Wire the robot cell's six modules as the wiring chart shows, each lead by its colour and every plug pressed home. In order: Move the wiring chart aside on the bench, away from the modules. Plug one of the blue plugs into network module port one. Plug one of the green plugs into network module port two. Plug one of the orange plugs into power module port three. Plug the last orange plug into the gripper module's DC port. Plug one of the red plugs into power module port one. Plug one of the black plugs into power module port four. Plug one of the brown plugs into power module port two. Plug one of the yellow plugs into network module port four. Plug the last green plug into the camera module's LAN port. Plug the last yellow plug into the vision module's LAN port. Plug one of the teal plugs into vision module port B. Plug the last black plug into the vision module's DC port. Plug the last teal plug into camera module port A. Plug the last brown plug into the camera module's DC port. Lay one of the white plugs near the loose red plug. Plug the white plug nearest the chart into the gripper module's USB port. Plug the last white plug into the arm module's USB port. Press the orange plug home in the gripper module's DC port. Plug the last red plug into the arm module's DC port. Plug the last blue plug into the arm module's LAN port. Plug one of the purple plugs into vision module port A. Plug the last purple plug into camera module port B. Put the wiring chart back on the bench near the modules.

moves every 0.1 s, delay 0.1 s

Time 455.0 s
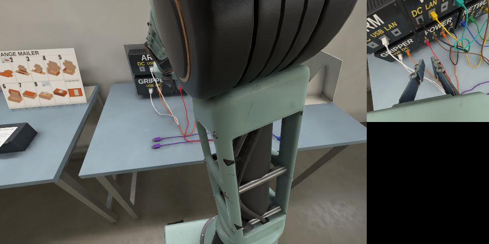C545 R491590404508577564599501486023e510506284 E492545

R555510466498530500500
R556513467498531500500e501499493
R557514467498531500500e498500496
R556514467498530500500
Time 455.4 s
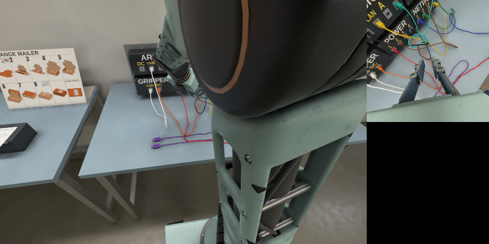C545 R516595389534579552583501445023e514504277 E492545

R557513467499530500500
R557514465499531500500
R555514465499530500500
R556514466499531501500
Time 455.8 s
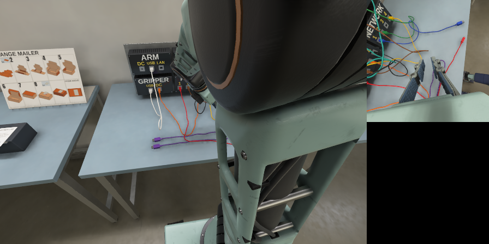C545 R541602375551580531550501414023e515504277 E492545

R555513466499530501500
R553513467499528501500
R550513469499527501500
R539510476500521500500
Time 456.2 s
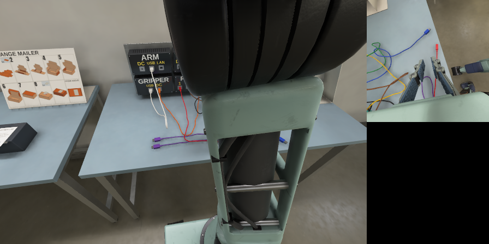C545 R565608360557582505508500400023e511506282 E492545

R526507484500515500500
R512503491
R503501498500502500500
R500499500
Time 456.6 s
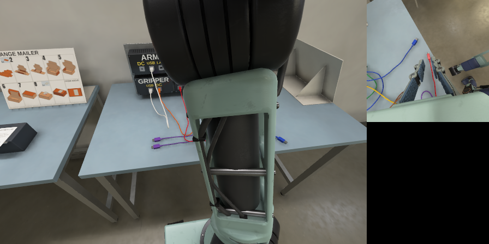C545 R575611354557582494489500401023e509508288 E492545

hold
hold
hold
hold
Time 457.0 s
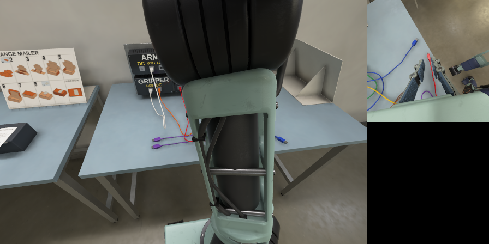C545 R575611354557582494489500401023e509508289 E492545

hold
R508514499
R517528498500500500503
R522535497
R521536497
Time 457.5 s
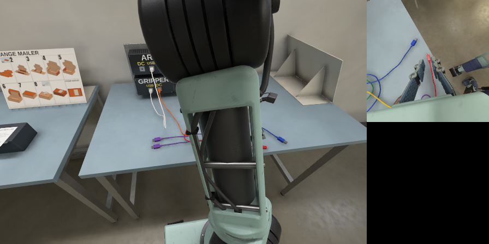C545 R579617354557582493489500401023e507510294 E492545

R515533498
R507525500
R503519499
R501515499
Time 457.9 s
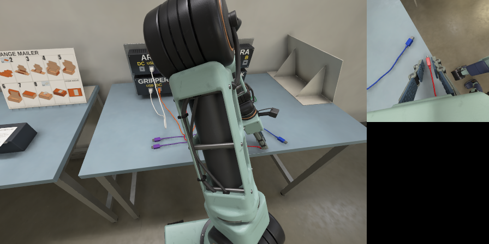C545 R586631353557582493489500401026e504516306 E492545

R500509500
hold
hold
hold
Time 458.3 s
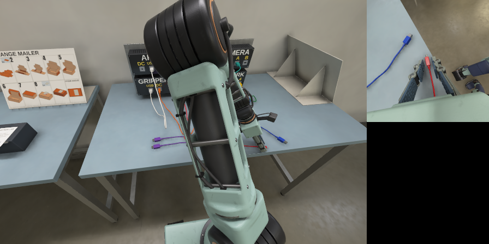C545 R586634353557582494489500401026e503518309 E492545

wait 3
R500502501
R501501501499499500490
R501501501499500500490
R501501500500500500474
R500501499
hold
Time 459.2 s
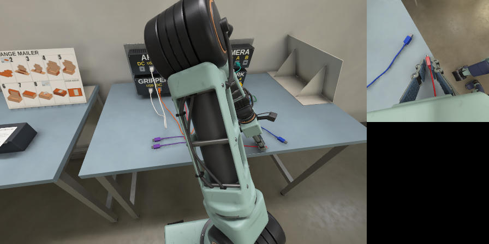C545 R586634354558582494489500401014e503518309 E492545

hold
hold
hold
R498485500
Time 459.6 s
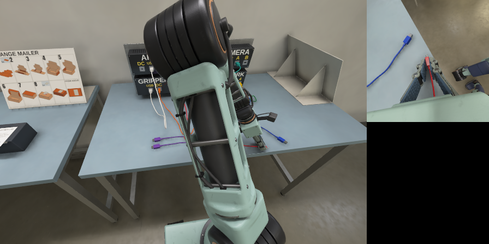C545 R586634354558582494489500401011e503518309 E492545

R493468502500499501500
R482456508500495501500
R471452514499491500500
R461456519499486499500
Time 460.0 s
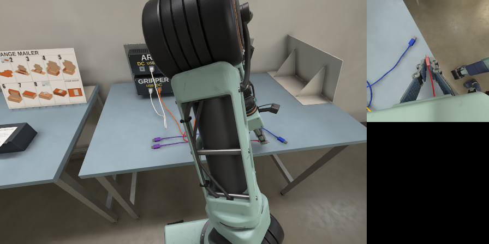C545 R582623355556582497493501400011e506512298 E492545

R456461523500483499500
R452462526500481499500
R452462525499481499500
R452463525499481500500
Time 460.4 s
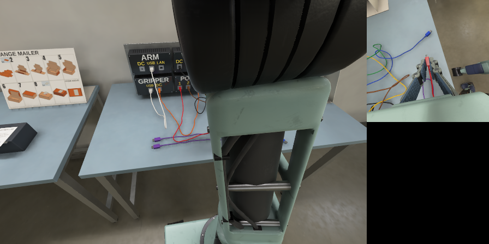C545 R563604364556582511518500402011e514505280 E492545

R452463525500481500500
R452463525500481500500
R450462526500481500500
R450462526500481500500
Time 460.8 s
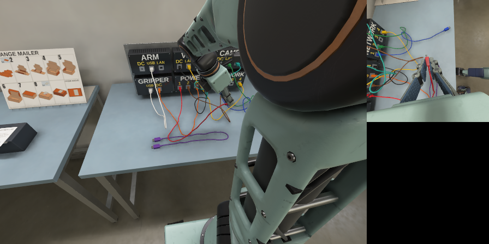C545 R542588374551582526545500411011e523503275 E492545

R450465526500480500500
R449472527500480500500
R446480530500479500500
R444494532500478500500
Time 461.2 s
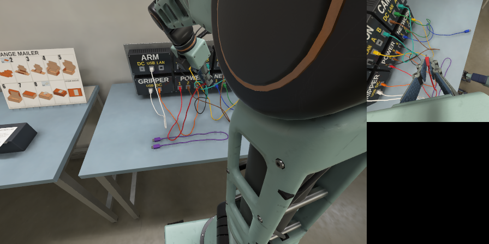C545 R519572386541582539569500428011e517503276 E492545

R444504533501478501500
R443509534501477501500
R444510533501477501500
R443510533501477501500
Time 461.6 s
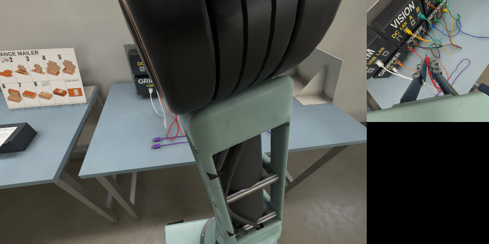C545 R494572399527582550589499455011e504508282 E492545

R444510532501478501500
R444510532501478501500
R443510533501477501500
R444511533500478501500
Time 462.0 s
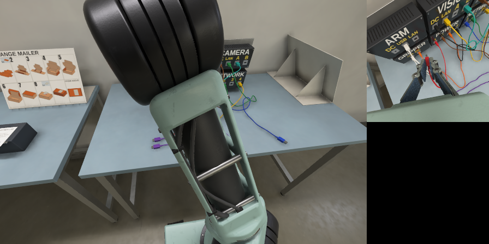C545 R469576413509582557599499487011e495514292 E492545

R450512531500480502500
R467517524501487502500e490518524
R486519516501494501500
R496512507
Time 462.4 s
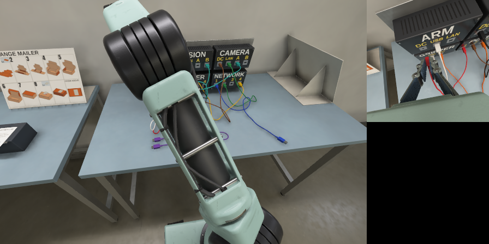C545 R448582425493582556599499514011e489524306 E492545

hold
hold
hold
hold
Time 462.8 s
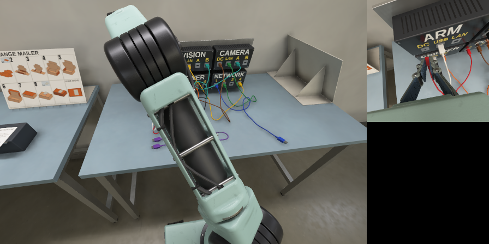C545 R447585427491582557599500516011e489525308 E492545

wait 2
R500501507
R499501513499500501500
R499501513
R499500510
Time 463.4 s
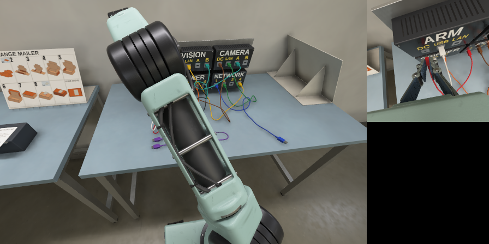C545 R447586430491582556599500515011e488527311 E492545

R498499508
R498500508
R500501508501500500500
hold
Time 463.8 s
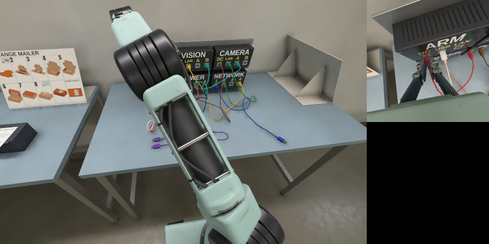C545 R446585433491583555599501515011e488530315 E492545

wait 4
R500501505
hold
hold
R499501510
R499501515
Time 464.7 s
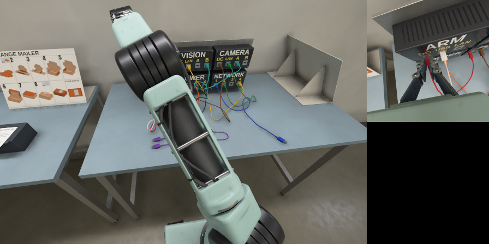C545 R446585434491583555599501516011e488530316 E492545

R499501514
hold
R500501506
R500501503
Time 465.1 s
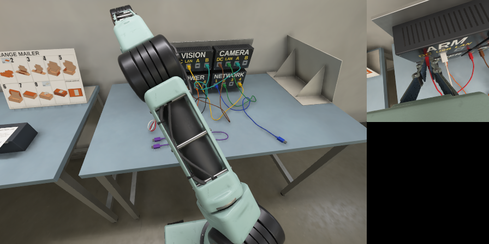C545 R446585435491583555599500516011e488533318 E492545

R500501502
hold
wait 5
R501501502500500500510
R501499500500500500512
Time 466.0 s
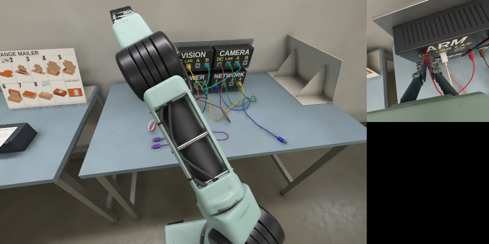C545 R446585435491582556599501516011e488531316 E492545

R501491494
R504481485501501500504
R519476477501508500500
R535477474500516500500
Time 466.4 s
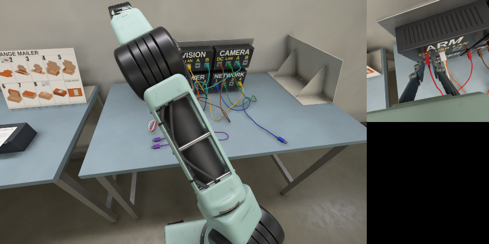C545 R447582432491582556599501515024e489528312 E492545

R548487475500522500500
R558497478499527499504
R561501479499529499500
R563503479499530499500
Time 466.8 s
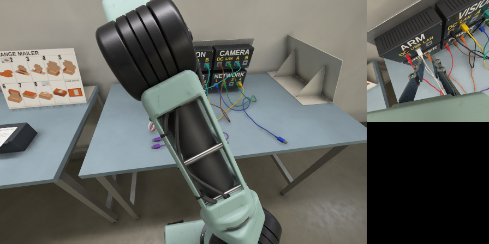C545 R467575421508582557599501485028e492519300 E492545

R561505479500529499500
R562510479500530499500e494500493
R560513479499530499500
R560516478499530499500
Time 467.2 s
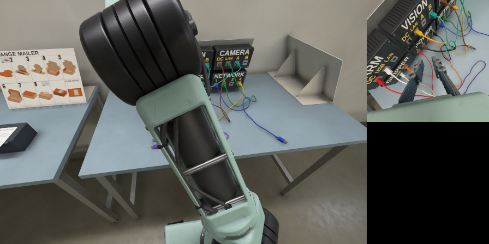C545 R494578413531582548583502444028e492516294 E492545

R561518478499529499500
R560518478500528499500
R560517479500529499500
R559517479499529499500
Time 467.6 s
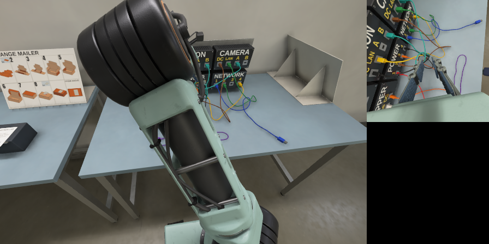C545 R520586403548582530551501414028e490518296 E492545

R558517479499528499500
R558517479500528499500
R558517479500528499500
R558518479500528500500
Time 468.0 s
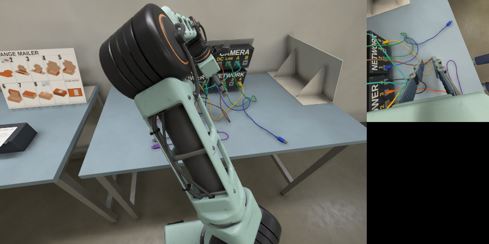C545 R547593395557582506510500400028e490523306 E492545

R558517479500528500500
R557516479500527500500
R557517479500527500500
R558517479500528499500
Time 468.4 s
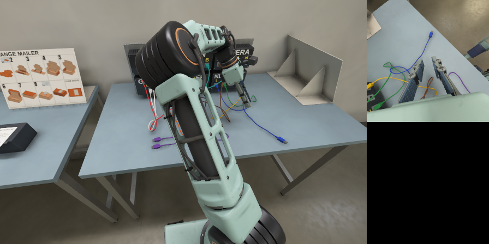C545 R572601386554582481467500406028e497530321 E492545

R556517480500527499500
R551516482500524500500
R541513485500519500500e535522525
R527509490500513500500
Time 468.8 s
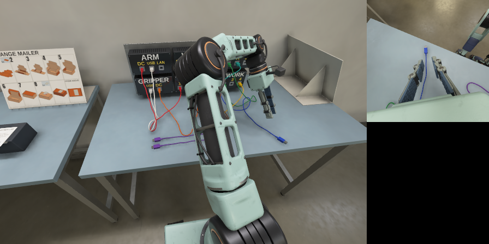C545 R597608377542582461432500427028e514540337 E492545

R512504495500507499500
R504501498
R500499500
hold
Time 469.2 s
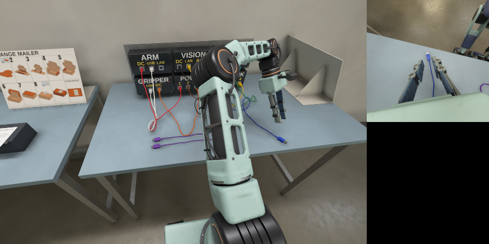C545 R605611374536582455423500437028e521545342 E492545

hold
hold
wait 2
R505513494
R511527487500501500500
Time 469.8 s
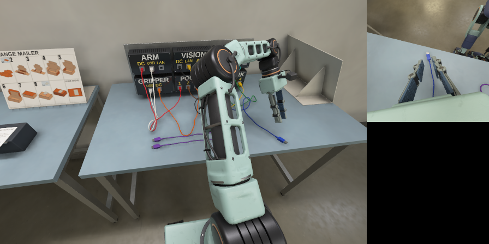C545 R605611374537582455423500436028e520545342 E492545

R515535483
R515536483500501500500
R510532488
R505525494
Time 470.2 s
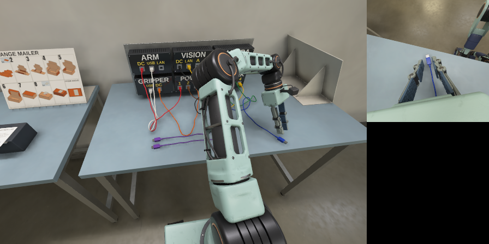C545 R611625368536582455422500437028e522548344 E492545

R501520498501500500500
R500515500
R500509500
hold
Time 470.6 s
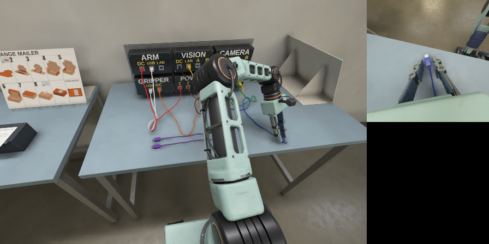C545 R612634367536582455422500438028e522551346 E492545

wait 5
R500502500
R500501500500500501490
R500501500500500500490
R500501500500500500472
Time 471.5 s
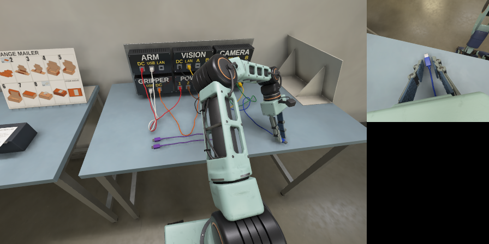C545 R612634367536582455422500438028e522551346 E492545

hold
hold
hold
hold
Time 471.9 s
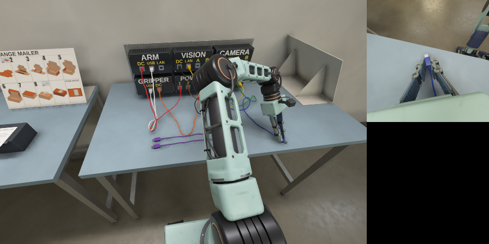C545 R612634367536582455422500438015e522551346 E492545

hold
Re503497499
Re510489495
Re516483492
Re519481490
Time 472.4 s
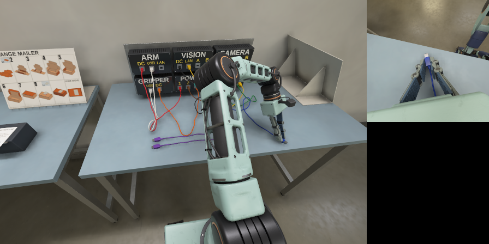C545 R612634366536582455422500438015e524549345 E492545

Re520482490
Re520484490
R500501500e521485490
R498495501500500501500e519485489
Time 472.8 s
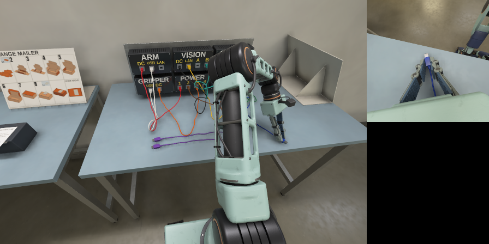C545 R612634367536582455422500438015e532542340 E492545

R495482505e512486489
R490469509500497500500e498483487
R482463510500488500500e484476480
R474465509500479500500
